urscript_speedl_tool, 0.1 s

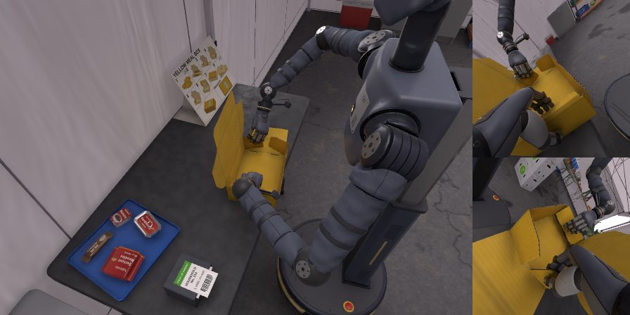R 67 943 969, -33 94 -3, 1 -2 -100, 0, tips 16 39 123, 22 51 125, 4 52 125, -12 52 122, -28 52 110. L 50 946 688, 3 99 12, -28 12 -95, 50, tips 14 -15 124, 20 -81 126, 4 -80 125, -12 -79 121, -28 -79 110. Base. Camera 1759, -2 73 68, 100 3 0

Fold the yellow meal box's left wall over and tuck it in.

speedl(in_tool([0.012, 0.023, 0.002, 0.15, -0.23, 0.20]), a=5) # right
rq_move(255) # right
set_thumb([0.000, 0.000, 0.000]) # right
set_index([0.000, 0.000, 0.000]) # right
set_middle([0.000, 0.000, 0.000]) # right
set_ring([0.000, 0.000, 0.000]) # right
set_little([0.011, -0.015, -0.003]) # right
speedl(in_tool([0.000, 0.000, 0.000, 0.00, 0.00, 0.00]), a=5) # left
rq_move(126) # left
set_thumb([0.000, 0.000, 0.000]) # left
set_index([0.000, 0.000, 0.000]) # left
set_middle([0.000, 0.000, 0.000]) # left
set_ring([0.000, 0.000, 0.000]) # left
set_little([0.000, 0.000, 0.000]) # left
set_base([0.000, 0.000, 0.00])
